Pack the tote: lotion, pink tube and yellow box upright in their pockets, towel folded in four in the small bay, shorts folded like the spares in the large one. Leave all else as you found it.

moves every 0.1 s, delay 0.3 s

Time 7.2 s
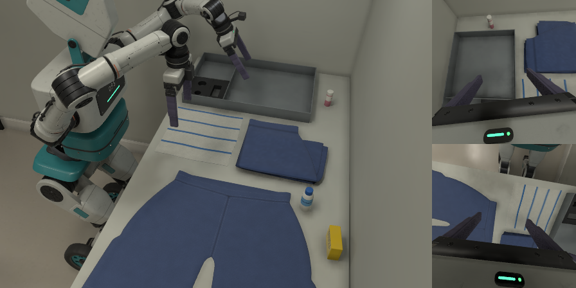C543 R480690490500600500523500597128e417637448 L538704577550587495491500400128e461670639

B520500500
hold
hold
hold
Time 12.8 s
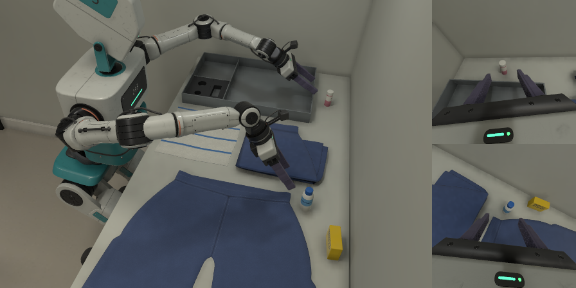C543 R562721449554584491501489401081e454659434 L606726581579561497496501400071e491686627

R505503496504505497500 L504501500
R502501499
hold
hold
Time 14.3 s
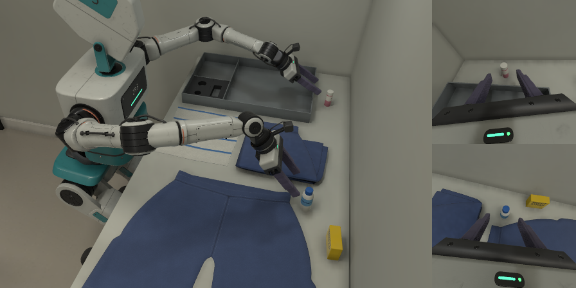C543 R568724447558581491485500401081e456664432 L610729582581559498497501400071e492688626

R518523496500500500496 L522516500500500500497
R516522497 L520515500
R514519497 L518513500
R510514498 L514510499
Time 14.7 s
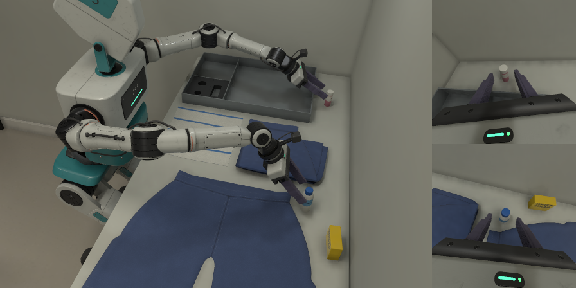C543 R574733445558581491485500401066e461670436 L618735582581559497496501400056e496691619

R507509499 L509506500
R503504499 L504502500
hold
hold
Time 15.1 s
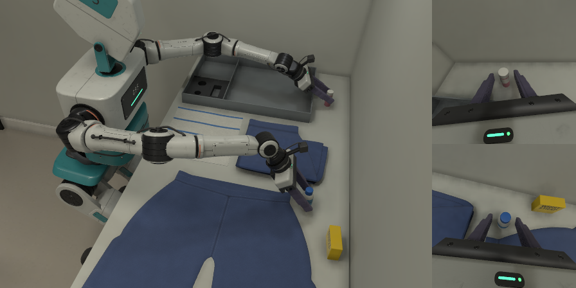C543 R579741444558581491485500401066e466679440 L625740581581559497496500400056e500695609

hold
R500499500500500500495 L500501500500500500495
hold
L500500500
hold
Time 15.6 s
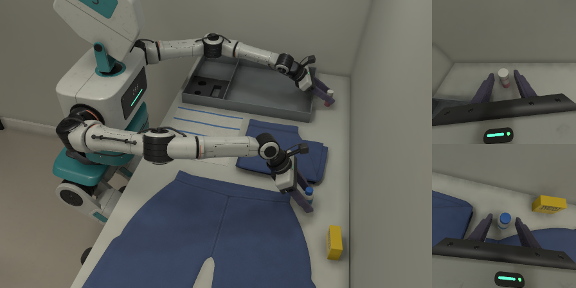C543 R580742444558581491485500401066e466680441 L626740581581559497496501400056e500696607

L500500500500500500495
R500501500500500500495 L500500500
L500500500500500500495
R500500500500500500495
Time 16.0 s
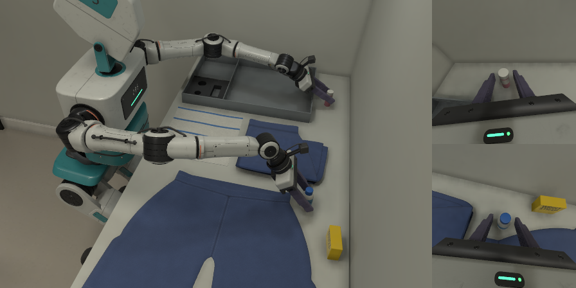C543 R580741444558581491485500401061e466680441 L626741581581559497496501400051e500696607

L500500500500500500495
R500500500500500500495
L500500500500500500495
R500500500500500500495
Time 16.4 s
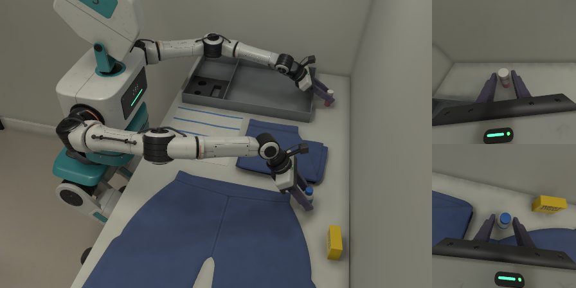C543 R580742444558581491485500401051e466680441 L626741581581559497496501400041e500696607

L500500500500500500495
R500500500500500500495
L500500500500500500495
R500500500500500500495
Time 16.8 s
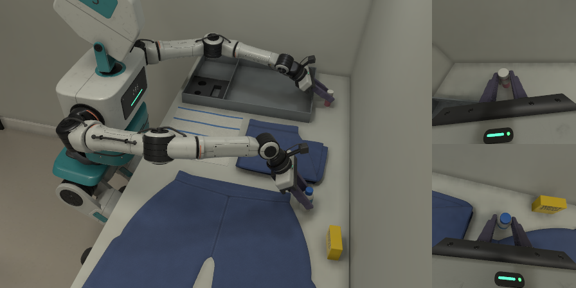C543 R580742444558581491485500401041e466680441 L626741581581559497496501400031e500696607

L500500500500500500495
hold
hold
R500500500500500500495
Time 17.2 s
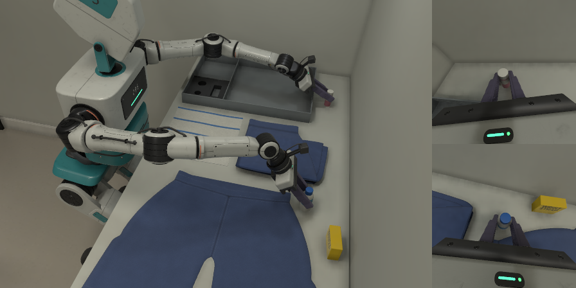C543 R580742444558581491485500401034e466680441 L626741581581559497496501400026e500696607

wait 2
R500492500500501500500 L500493500
R499483500 L499485500499499500500
R497470502 L498474501
R494463506 L497466501500500500500
R487467517500499500500 L494462501500501500500
R481477529 L490462501500502500500
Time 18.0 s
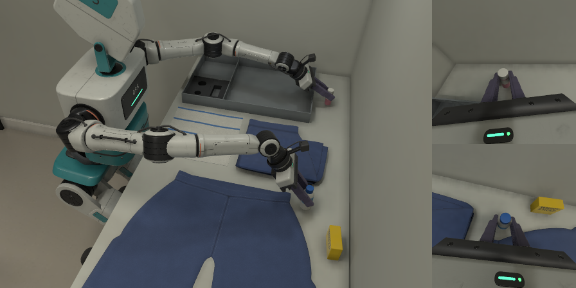C543 R580738444558581491484500401034e466678441 L626738581581559497497500400026e500695607

R477487535500499500500 L480468501500504500500e489481526
R476494539 L470477501500505500500
R475498540500499501500e491478505 L463487501500507500500
R475499540500498501500 L460494500500508501500
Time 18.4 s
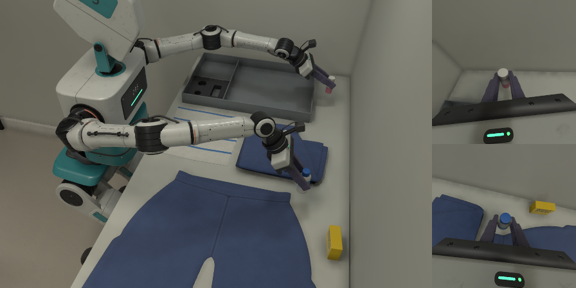C543 R575725451558581491485500401034e462668440 L623722582581559496495500400026e499688611

R475499540 L459498500500509501500
R476500540500498500500 L459498500499509501500
R476499540 L459497500499508501500
R476498540 L459497500500508500500
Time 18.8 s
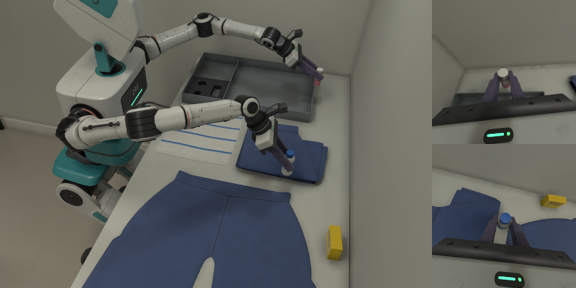C543 R564723468558581492486500401034e458659441 L608715582580558489486500401026e490683629

R475498540501498501500 L459497500500509500500
R475499540 L459498501500509501500
R476499540e496487521 L458498500500508501500
R476499540499499500500 L458498500500508501500
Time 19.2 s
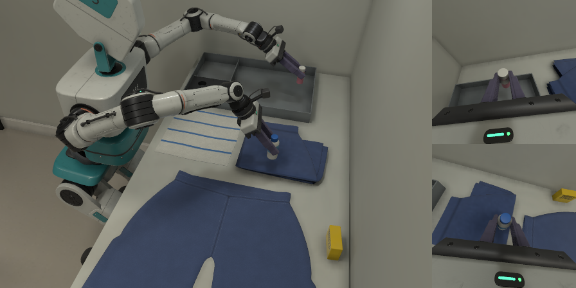C543 R554723486559580493488500401034e456652447 L590714582579558479474500403026e479685643

R475499540500498500500 L459497500500509501500
R475499540 L459497500500509500500
R476498539500498501500 L459497500500508500500
R476498539 L459497501500508501500
